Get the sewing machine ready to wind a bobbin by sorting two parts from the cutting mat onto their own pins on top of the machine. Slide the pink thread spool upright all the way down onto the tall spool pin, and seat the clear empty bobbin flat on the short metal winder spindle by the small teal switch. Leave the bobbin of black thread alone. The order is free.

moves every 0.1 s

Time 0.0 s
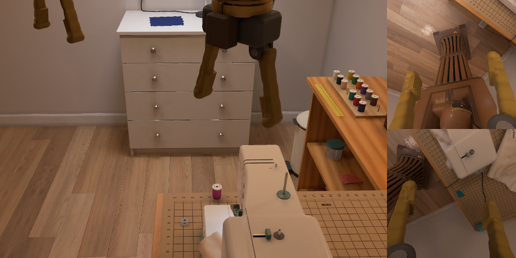C530 R515566367500600500572501431100e445480341 L440560427500600500573501431100e364485436

R498500499 L498500499
Re519509504
R498499498e524511489
Re529514475
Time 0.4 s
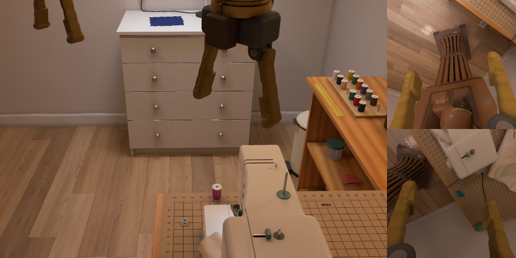C530 R514566367499600500572500431100e446480338 L440560427500600500572500431100e364485436

Re532518470
Re535521470 L498499498
Re535524474
R499499499500500500500e535525479
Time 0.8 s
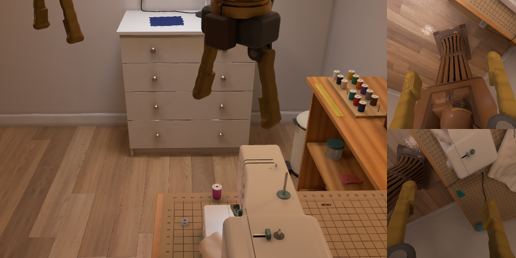C530 R514566367499600500572500431100e452484323 L440560427500600500572500431100e364485436

Re535526484
R499500505501500499460e533525493 L495499502
R500501518503501496460e530522503 L487500510
R500506534505502494460e526514521 L478499519
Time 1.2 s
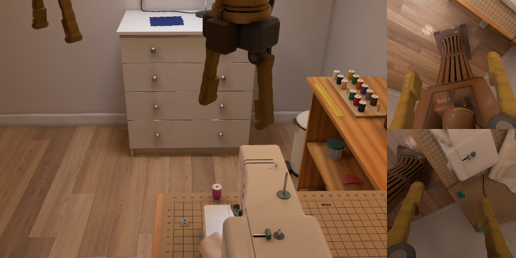C530 R515568371501600501572500431071e459492314 L438560429500600500572500431100e363485437

R500514549506503492469e525508541 L470499526
R499526558506504493500 L466499529
R499530563507504492500 L467501530
R499531564507503492500 L470500527
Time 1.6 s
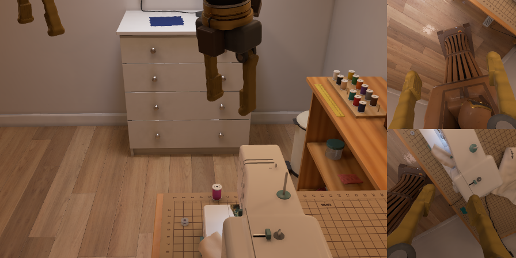C530 R515575391510599508569499427050e463492324 L427560439500600500572500431100e353482443

R499531565507503492500 L474499522
R499530565507503492500 L481498515
R500531565507504492500 L490499508
R500531565507503491500
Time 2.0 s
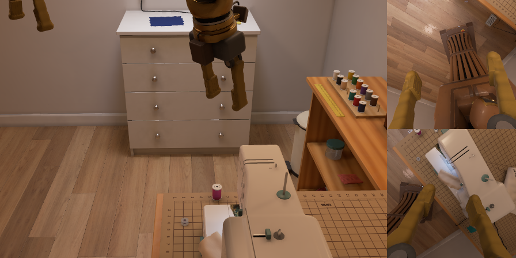C530 R516585413520597515565498424050e465493343 L422560444500600500572500431100e346481447

R500531566508503491500
R499529566508503491500
R499528566508503492500e505540571
R499528566507503491500e502545570
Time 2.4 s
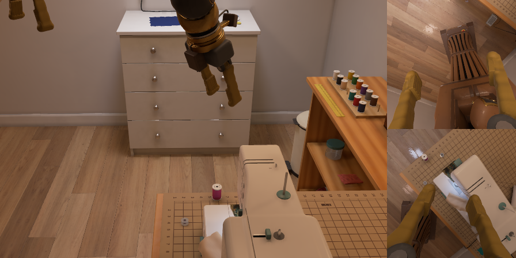C530 R516594436530593522562499421050e463498365 L422560444500600500572500431100e346481447

R498530566507503491500
R497531566507503491500
R496531565507503491500
R495529561507503492500
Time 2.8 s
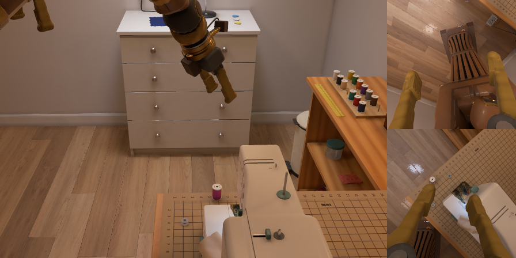C530 R517604459540588527558499419050e459509385 L422560444500600500572500431100e346481447

R495527555506503492500
R495523546506502493500
R495519536504501495500
R494514525503500496500
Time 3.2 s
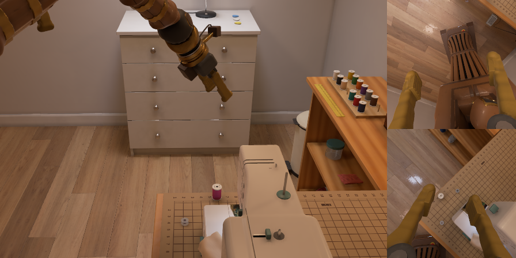C530 R517611475546583531555500417050e454523398 L422560444500600500572500431100e346481447

hold
hold
hold
hold
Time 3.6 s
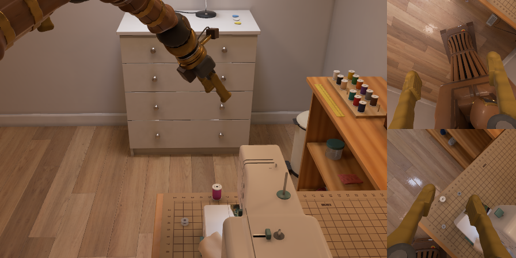C530 R516612477548582531555500417050e453527400 L422560444500600500572500431100e346481447

hold
hold
hold
L497498497
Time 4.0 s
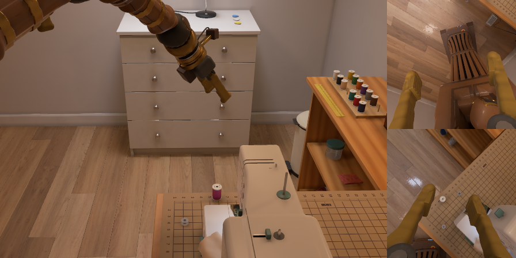C530 R516613477548582532555500417050e453527400 L422560444500600500572500431100e346481447

hold
hold
hold
hold
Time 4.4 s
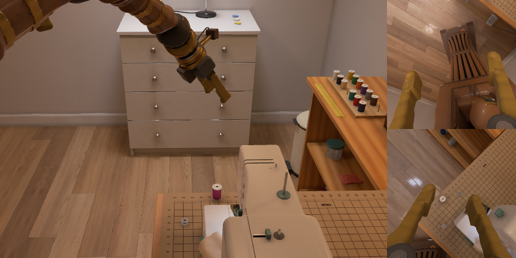C530 R516613477548582532555500417050e453527400 L421560444500600500572500431100e346481446

R496500498 L499500499
R496503498e514530501 L499503498e515513511
R496508498e514534501 L499508498e515518511
R496513498e513540501 L499513498e515523510
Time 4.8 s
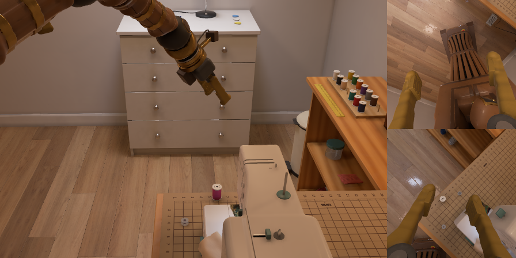C530 R516615477548582531555500417050e453528400 L421562444500600500572500431100e346482447

R496518498e511545502 L499518499e515528509
R496523498e510549503 L499523499e515532509
R496527498e510553504 L498528498e516534509
R496529498e510554504 L499530498e516534509
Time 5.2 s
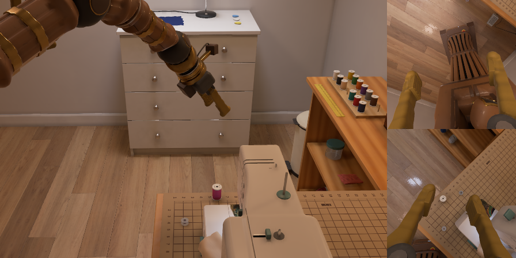C530 R516623477548582531555500417050e454536400 L421570444500600500572500431100e346490447

R496528498e510553504 L499529498e516534509
R496526498e509552503 L499526499e515534508
R496524499e509551503 L498525499e514534508
R495524499e509551503 L498525498e514534508
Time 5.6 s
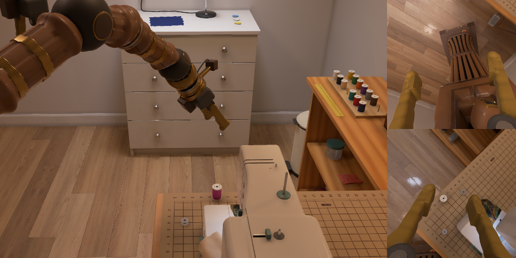C530 R516633477548582532555500417050e454546400 L421580444500600500572500431100e346499447

R496523498e510550502 L499524498e514534509
R496525498e510551502 L499525498e514534509
R496524498e510550502 L499524499e514534508
R496525498e509551503 L499525499e514534508
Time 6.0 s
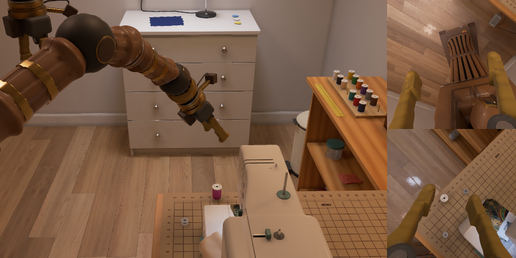C530 R516642477548582531555500417050e454555400 L421589444500600500572500431100e347508447

R496524498e509550503 L499525499e514534508
R496525498e509551503 L499526498e514534508
R496525498e509550502 L499525498e514534508
R496526498e509551503 L499526498e514534508
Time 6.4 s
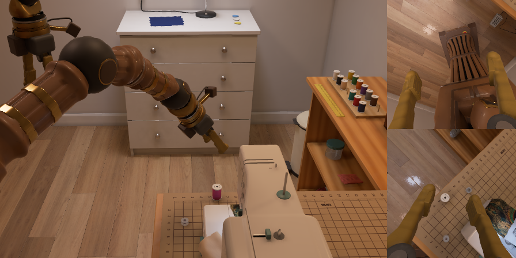C530 R516651477548582532555500417050e454564400 L421598444500600500572500431100e347517447

R496525498e509550502 L499525499e513534508
R496525498e509550503 L498526499e513534508
R496525498e509550502 L498526499e513534508
R497525498e509550503 L498525498e513534508
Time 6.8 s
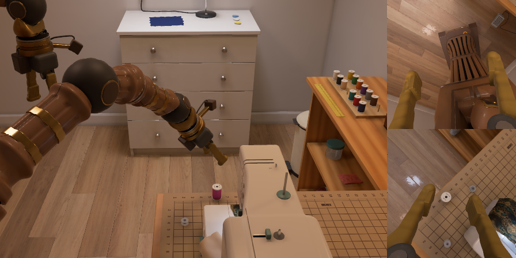C530 R516660477548582532556500417050e454573400 L421607444500600500572500431100e347526447

R497525498e509550503 L499525498e513534508
R497524498e508549502 L499524499e513534508
R496525498e508549502 L499525499e513534508
R496526499e508550502 L499526499e513534508
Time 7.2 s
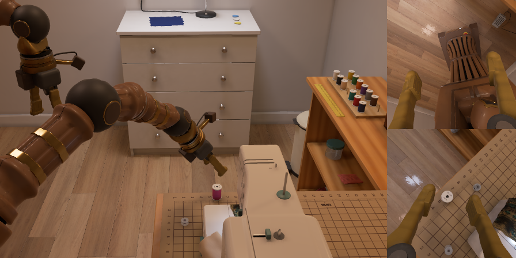C530 R516669477548582532556500417050e454582400 L421616444500600500572500431100e347535447

R496526499e509550503 L499526498e513534508
R497526498e509549502 L499526498e513534508
R497524498e508548502 L499525499e513534508
R496522498e508546502 L499522499e512533507
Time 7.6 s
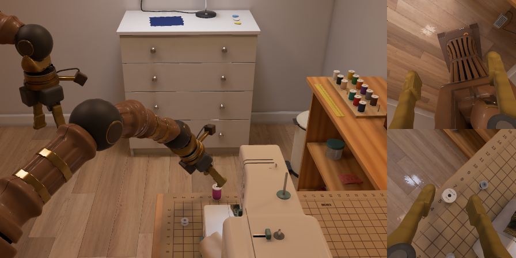C530 R516678477548582532556500417050e454592400 L421625444500600500572500431100e347544447

R496517498e508543501 L499518499e511532507
R496512498e508537501 L499513499e511525507
R497506498 Le511518507
hold
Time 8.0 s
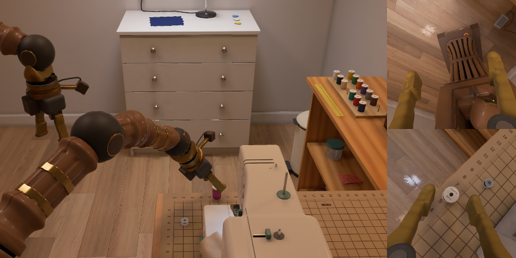C530 R516682477548582532556500417050e454598400 L421629444500600500572500431100e346551447

hold
hold
R497500498
R497502498501500500500
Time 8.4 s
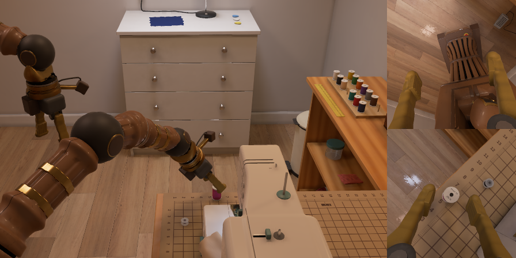C530 R516683477548582532556500417050e454598400 L421629444500600500572500431100e346552447

R498504498
R499506498 L499500498
R500506499
R499505499
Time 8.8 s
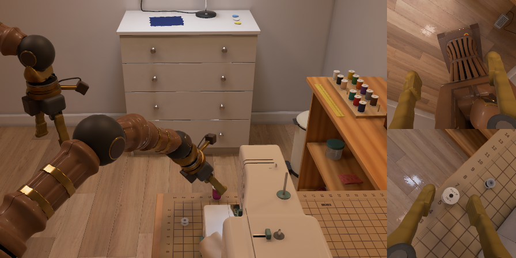C530 R517685477548582532555500417050e455600400 L421630444500600500572500431100e346552447

R499505498
R498505498
R498505499
R498505499
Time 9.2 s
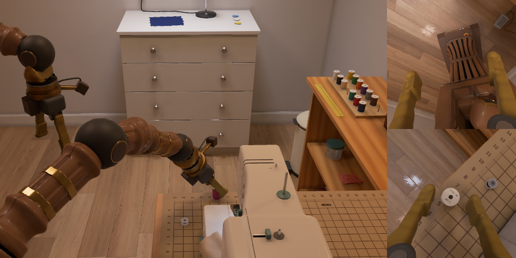C530 R518687477548582532555500417050e455602400 L421630444500600500572500431100e346552447

R498505499
R498505499
R498505499
R498505499
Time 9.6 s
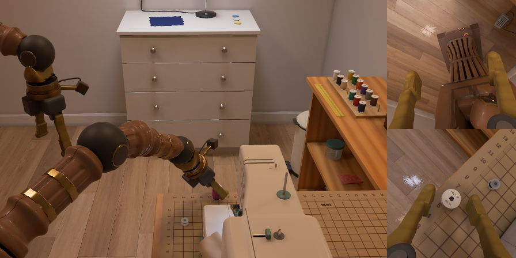C530 R518689477548582532555500417050e456604401 L421630444500600500572500431100e346552447

R499505499
R499504499
R498504499
R498504499
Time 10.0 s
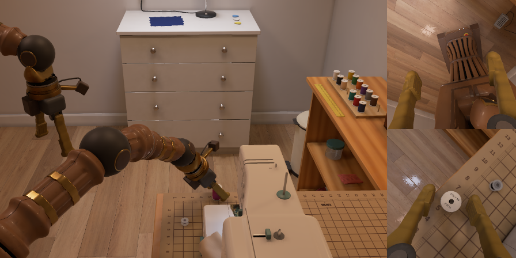C530 R519691478548582532555501417050e457606401 L421630444500600500572500431100e346552447

R497505499
R498505498
R498504498
hold
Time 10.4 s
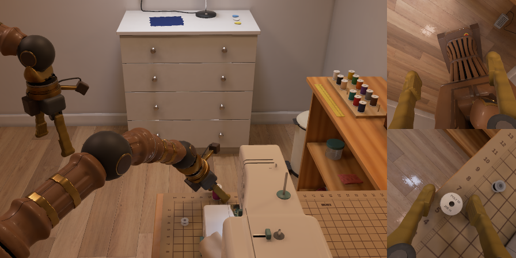C530 R520693478548582532555500417050e457609401 L421630444500600500572500431100e346552447

hold
hold
R495499497500500500467
hold
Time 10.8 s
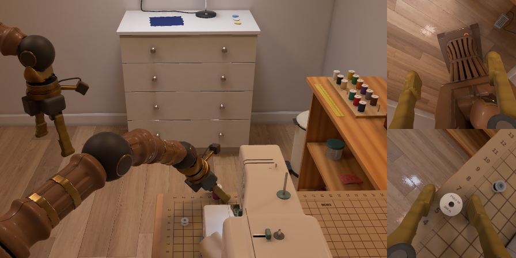C530 R520693478547582532555500417046e457609401 L421630444500600500572500431100e346552447

hold
hold
R496498498
hold
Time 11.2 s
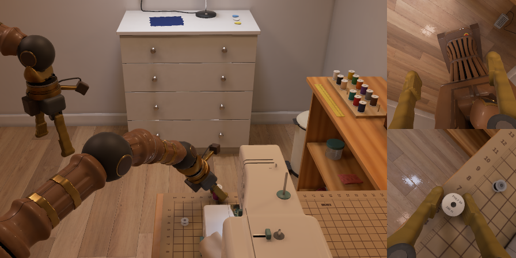C530 R520694478547582532555500417026e457609402 L421630444500600500572500431100e346552447

hold
hold
hold
hold
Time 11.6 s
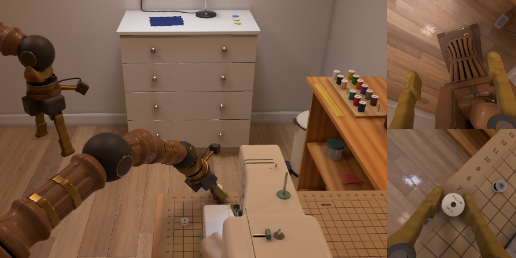C530 R520694478547582532555500417026e457610402 L421630444500600500572500431100e346552447

hold
R496497498
hold
hold
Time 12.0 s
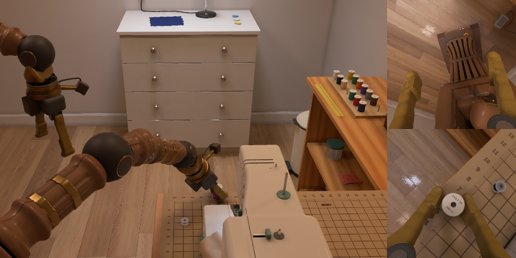C530 R520693479547582532555500416026e457610402 L421630444500600500572500431100e346552447

R495498497
hold
hold
R495491497
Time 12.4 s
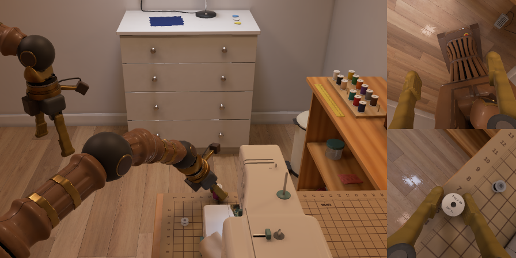C530 R520693478547582532555500417026e457609401 L421630444500600500572500431100e346552447

R494479496
R491462492
R488448488
R486439481
